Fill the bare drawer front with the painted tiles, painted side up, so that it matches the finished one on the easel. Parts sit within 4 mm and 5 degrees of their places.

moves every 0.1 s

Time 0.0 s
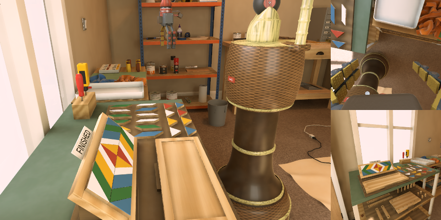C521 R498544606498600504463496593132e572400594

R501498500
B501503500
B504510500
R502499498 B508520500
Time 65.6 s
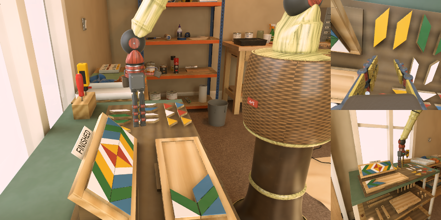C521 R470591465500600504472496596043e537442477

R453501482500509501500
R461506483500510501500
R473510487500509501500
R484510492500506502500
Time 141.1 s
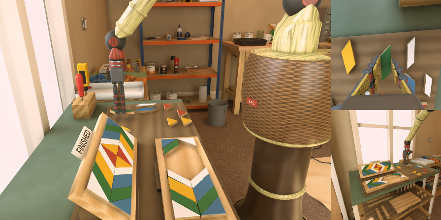C521 R452592500499600505492495600027e529452497

R538486461500511499500
R541495456500513499500
R540498455500513499500
R542499456499513499500
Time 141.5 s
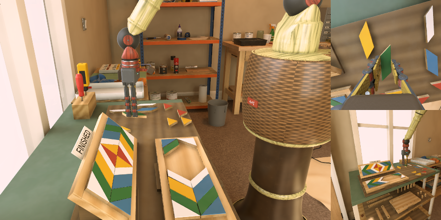C521 R469590483500600505510495599027e536442488

R543497457499512500500
R542496459499512500500
R541496460500513499500
R541498459499513499500
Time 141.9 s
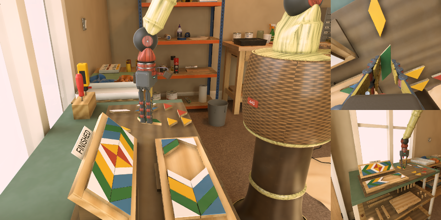C521 R486589466501600505527495596027e543435478

R543499457499513499500
R543499455499512500500
R542498454500512500500
R541497455500513499500
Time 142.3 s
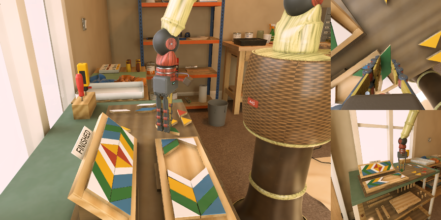C521 R504589448501600505543495590027e551431466

R540497458499513499500
R537499464499513499500
R531501471499512500500
R521504481499509499500
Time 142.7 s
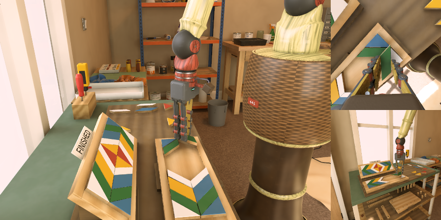C521 R519590433502600505558495581027e559430456

R513505489499506499500
hold
R502501500499501500500
hold
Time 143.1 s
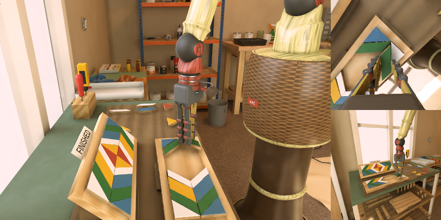C521 R521591432503600504561495579027e559431454

hold
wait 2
R500498501
R500498502
R500498503
